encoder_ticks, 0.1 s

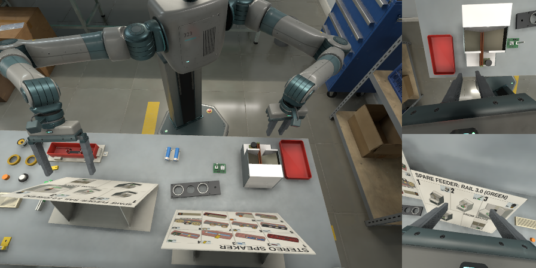R joints 85 110 -69 128 -102 80 -133, 400 -639 276, 47 -25 -85, -47 -88 0, 128. L joints 84 27 -77 104 87 -102 51, 579 96 172, 0 1 -100, -42 -91 -1, 40. Torso joints 664. Base. Camera 823 -392 919, -45 25 -86, 50 87 0
3018,3297,1264,3504,885,2957,538,128,3007,2359,1173,3231,3043,890,2627,40,664,0,0,2048

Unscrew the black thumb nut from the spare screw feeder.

3016,3299,1257,3507,881,2950,540,128,3000,2295,1156,3229,3029,909,2626,40,667,0,0,2048
